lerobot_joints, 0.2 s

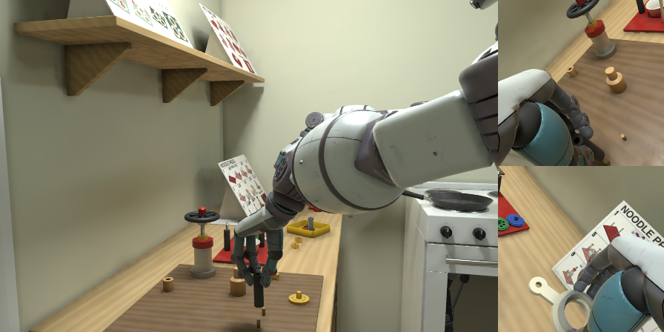R joints 79 67 -62 66 104 -59 -43, 762 -620 205, 0 0 -100, 84 54 0, 54, tips 21 19 153, 33 92 154, 9 96 155. L joints 80 76 -87 124 44 -46 47, 573 306 123, 0 0 -100, -96 29 0, 9, tips 21 -42 153, 34 -70 154, 9 -72 154. Torso joints 524. Base. Camera 282 1089 457, 37 -92 -12, -93 -37 -1
{"right_j1.pos": 78.6, "right_j2.pos": 67.1, "right_j3.pos": -61.8, "right_j4.pos": 66.3, "right_j5.pos": 103.9, "right_j6.pos": -58.7, "right_j7.pos": -43.3, "right_grip.pos": 45, "right_thumb_x.pos": 21.1, "right_thumb_y.pos": 19.4, "right_thumb_z.pos": 153.4, "right_index_x.pos": 33.1, "right_index_y.pos": 91.6, "right_index_z.pos": 154.4, "right_middle_x.pos": 8.5, "right_middle_y.pos": 95.5, "right_middle_z.pos": 154.5, "left_j1.pos": 79.6, "left_j2.pos": 76.1, "left_j3.pos": -86.8, "left_j4.pos": 124.4, "left_j5.pos": 44.3, "left_j6.pos": -46.2, "left_j7.pos": 47.5, "left_grip.pos": 8, "left_thumb_x.pos": 21.3, "left_thumb_y.pos": -41.7, "left_thumb_z.pos": 153.0, "left_index_x.pos": 33.9, "left_index_y.pos": -70.1, "left_index_z.pos": 154.1, "left_middle_x.pos": 9.1, "left_middle_y.pos": -72.1, "left_middle_z.pos": 154.3, "t1.pos": 524.2, "forward.pos": 0.0, "left.pos": 0.0, "turn_left.pos": 0.0}

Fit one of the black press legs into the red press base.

{"right_j1.pos": 78.6, "right_j2.pos": 67.0, "right_j3.pos": -61.9, "right_j4.pos": 66.1, "right_j5.pos": 103.9, "right_j6.pos": -58.8, "right_j7.pos": -43.3, "right_grip.pos": 33, "right_thumb_x.pos": 23.1, "right_thumb_y.pos": 37.4, "right_thumb_z.pos": 150.4, "right_index_x.pos": 32.5, "right_index_y.pos": 83.5, "right_index_z.pos": 153.7, "right_middle_x.pos": 8.8, "right_middle_y.pos": 84.9, "right_middle_z.pos": 151.6, "left_j1.pos": 81.5, "left_j2.pos": 75.3, "left_j3.pos": -85.3, "left_j4.pos": 125.8, "left_j5.pos": 47.1, "left_j6.pos": -49.6, "left_j7.pos": 46.0, "left_grip.pos": 0, "left_thumb_x.pos": 22.4, "left_thumb_y.pos": -55.1, "left_thumb_z.pos": 149.0, "left_index_x.pos": 32.3, "left_index_y.pos": -63.9, "left_index_z.pos": 152.1, "left_middle_x.pos": 8.4, "left_middle_y.pos": -65.4, "left_middle_z.pos": 151.4, "t1.pos": 524.3, "forward.pos": 0.1, "left.pos": 0.0, "turn_left.pos": 0.0}
